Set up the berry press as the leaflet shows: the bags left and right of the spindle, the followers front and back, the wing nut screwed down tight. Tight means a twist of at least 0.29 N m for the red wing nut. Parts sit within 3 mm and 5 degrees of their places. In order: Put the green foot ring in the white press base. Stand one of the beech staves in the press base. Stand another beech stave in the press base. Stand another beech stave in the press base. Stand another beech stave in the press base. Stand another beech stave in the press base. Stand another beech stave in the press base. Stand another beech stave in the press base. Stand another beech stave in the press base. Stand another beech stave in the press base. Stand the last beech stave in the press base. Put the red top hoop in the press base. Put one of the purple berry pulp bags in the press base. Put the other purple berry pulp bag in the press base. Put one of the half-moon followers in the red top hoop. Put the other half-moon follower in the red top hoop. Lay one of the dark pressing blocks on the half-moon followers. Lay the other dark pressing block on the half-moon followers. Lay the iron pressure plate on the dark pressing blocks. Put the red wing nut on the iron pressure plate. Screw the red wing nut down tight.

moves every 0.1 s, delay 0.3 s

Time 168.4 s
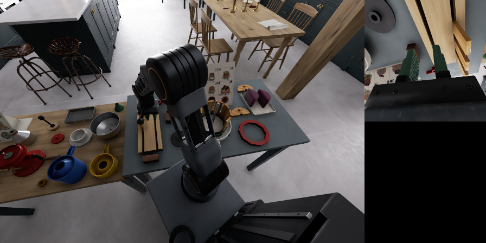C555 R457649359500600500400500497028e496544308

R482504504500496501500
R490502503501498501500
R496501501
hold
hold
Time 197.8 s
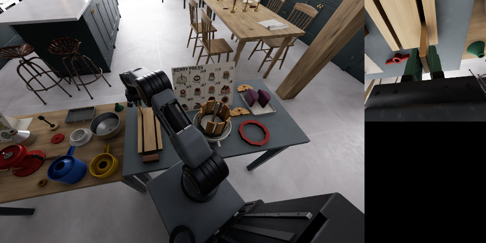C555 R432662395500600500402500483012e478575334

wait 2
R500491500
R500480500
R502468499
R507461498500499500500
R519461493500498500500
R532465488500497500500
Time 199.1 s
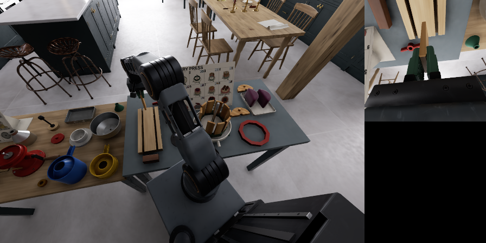C555 R445639390499600501402500478009e489557324

R546482482499496499500
R547483482499495499500
R547482482500495499500
R548482482500495499500
R547482481499495500500
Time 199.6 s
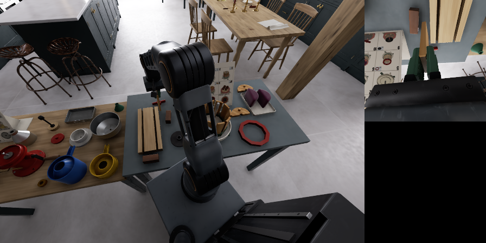C555 R470629380499600500405500470009e504543310

R547482481499496500500
R547482482500496499500
R547482483500495499500
R547482483500495499500
R548482482500495499500
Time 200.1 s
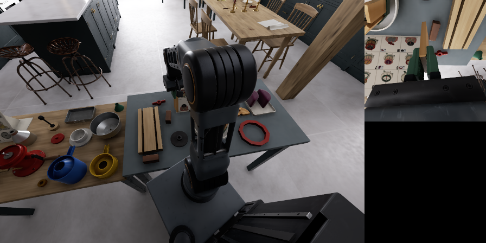C555 R496619370499600500408499461009e515536294

R547486483499495499500
R541503486499496499500
R532522488499497499500
R519537493
R507547497500499500500
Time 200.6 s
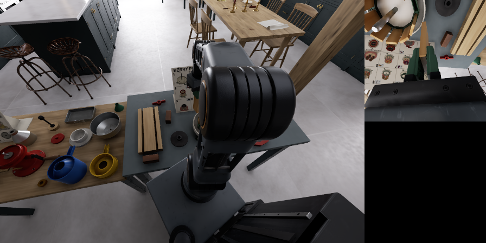C555 R521609360499600500412500453009e519535279

R501549500
R500545500
R500536500
R500527500
R500517500
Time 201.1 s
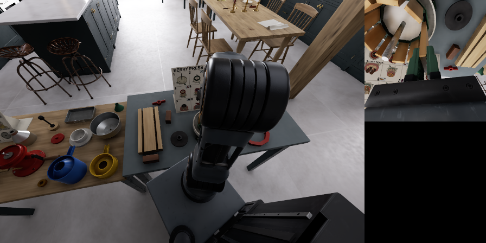C555 R530629356500600500413499450009e520535285

R500509500
R500504500
hold
hold
hold
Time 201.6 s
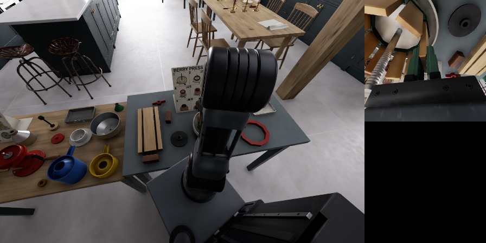C555 R530643356500600500413500450009e521536294

R500500500
R499503500
R499505500500500499500
R500505500
R500505500
R500505500
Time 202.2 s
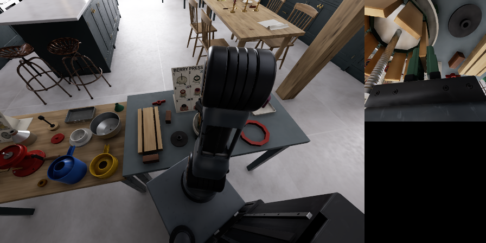C555 R530644356500600500413500450009e521537295

R500505500
R500505500
R500505500
R500505500
R500506500
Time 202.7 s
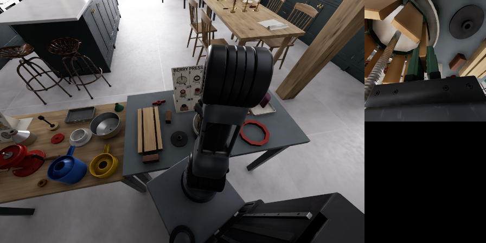C555 R530647356501600500413500450009e522537297

R500506500
R500505500
R500504500
R500504500
hold
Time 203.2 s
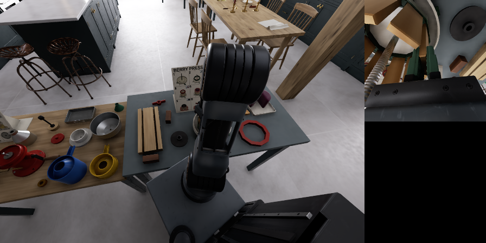C555 R530650356501600500413500450009e522538299

R500500500
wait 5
R500500500500500500514
R500500500500500500511
hold
hold
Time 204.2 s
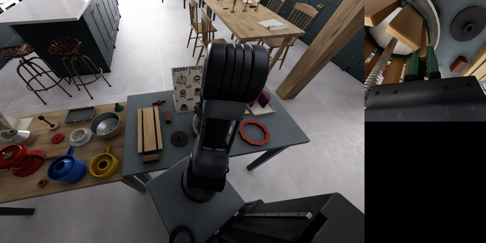C555 R530651356501600500413500450009e522538300

hold
hold
hold
hold
hold
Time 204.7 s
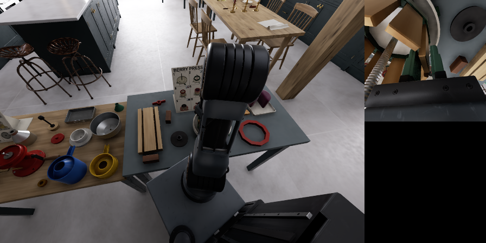C555 R530651356501600500413500450020e522538300

hold
R500491500
R501480500
R502470499
R505465498500501500518
R519470493500504500500
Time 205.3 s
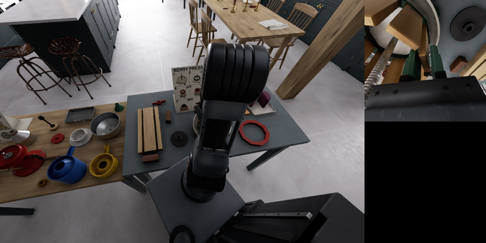C555 R530649356501600500413500450020e522538299

R534481488500506500500
R544494486500507500500
R548503486499507500500
R550508489499508500500
R551509492500508500500
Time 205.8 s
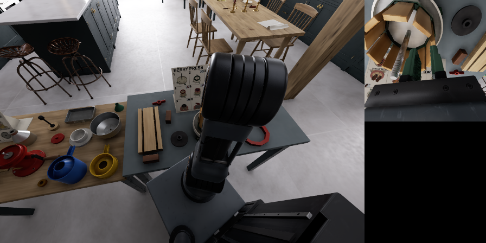C555 R538634353500600501411501455020e521535286

R550511497500507500500
R548516501500507499500
R542527505500507499500
R535536506500506499500
R529542506500504499500
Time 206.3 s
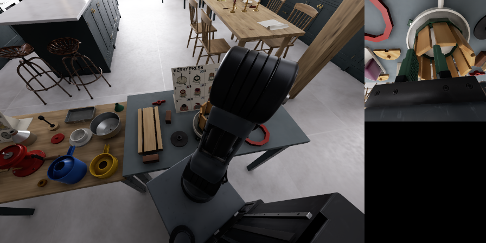C555 R565637348499600500405499468034e528536292

R525546506500503499500
R523547506500504499500
R522546506500504500500
R520544506500503500500
R518540505500502499500
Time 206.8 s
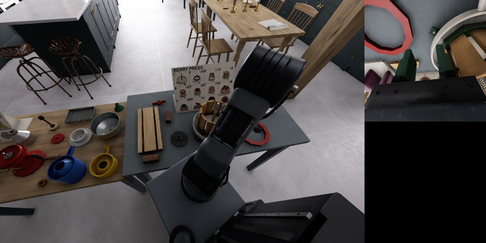C555 R584657351500600500403500477038e545545307

R514532504500502499500
R510524503
R506515502501501500500
R503508501
hold
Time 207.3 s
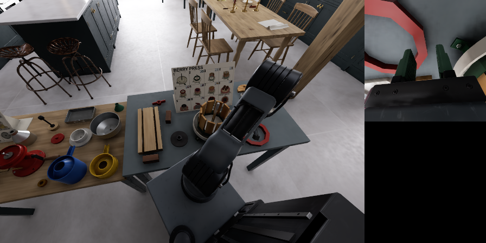C555 R594679354500600500402500482038e559560319

hold
R500500500
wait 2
R500502500
R500505500
R500506500
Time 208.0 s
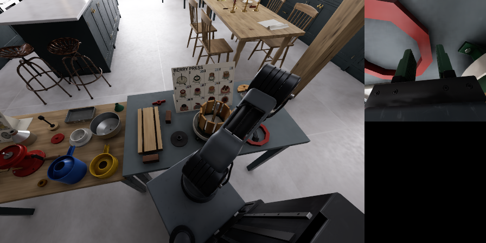C555 R596683354500600500401500483038e562563321

R500506500
R500505500499501499500
R500505501
R500505501500500500500
R500506500
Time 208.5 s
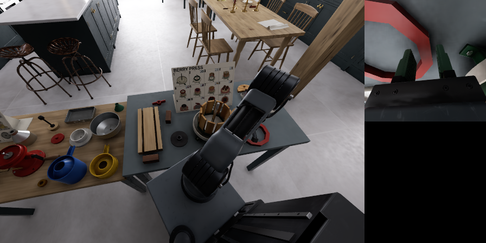C555 R596685354500600500401500483038e563565322

R500506500
R500505500
R500505500
R500505500
hold
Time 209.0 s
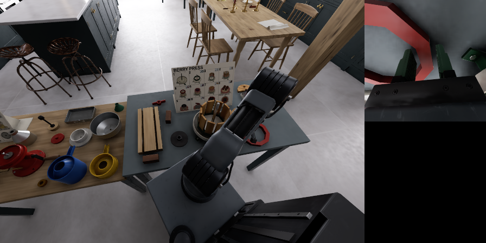C555 R596688355500600500401500484038e564567323

hold
R500500499500500500462
hold
hold
hold
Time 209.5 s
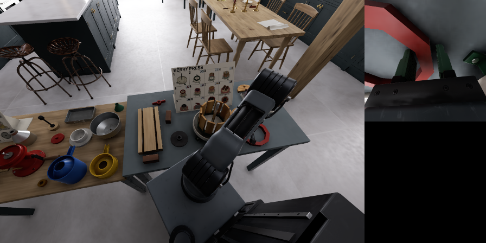C555 R596690355500600500401500484038e565568324

hold
hold
hold
hold
R499490501
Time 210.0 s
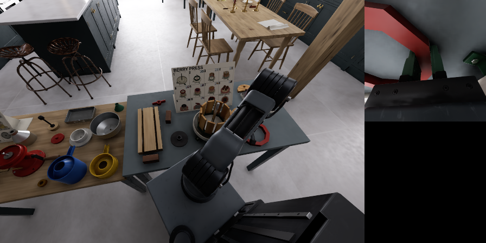C555 R596690354500600500401500484021e565568324

R498480501
R497469500
R494460500500499499500
R489454501500498499500
R485452501500497500500
R482451501500497500500
